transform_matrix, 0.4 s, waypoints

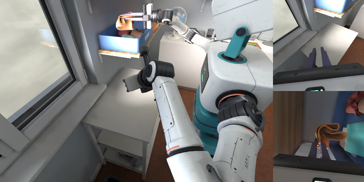R 642 -313 1332, 100 0 -5, -5 0 -100, 10. L 445 144 1167, 55 -49 -67, -66 -75 0, 20. Base. Camera 254 578 1545, 27 -70 -66, -94 -34 -2
right matrix: 0.005 -0.046 0.999 0.642 -1.000 0.003 0.005 -0.313 -0.003 -0.999 -0.046 1.332; gripper: 0.010
left matrix: 0.503 -0.663 0.555 0.445 -0.442 -0.749 -0.494 0.144 0.743 0.003 -0.670 1.167; gripper: 0.020
base: 0.000 0.000 0.000

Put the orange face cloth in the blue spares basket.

right matrix: 0.007 -0.235 0.972 0.704 -1.000 0.000 0.008 -0.365 -0.002 -0.972 -0.235 1.298; gripper: 0.005
left matrix: 0.503 -0.663 0.555 0.445 -0.442 -0.749 -0.494 0.144 0.742 0.003 -0.670 1.167
